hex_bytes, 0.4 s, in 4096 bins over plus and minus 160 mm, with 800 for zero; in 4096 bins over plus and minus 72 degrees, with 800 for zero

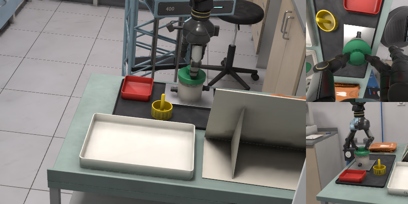R 195 793 1481, 0 100 0, 2 0 100, 36, tips 0 -30 175, 30 96 176, 0 29 178, -30 95 176. Camera 920, 4 54 84, 100 -8 0

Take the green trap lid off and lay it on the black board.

7F6803759800800800DC2800800800800800800800800800800800800
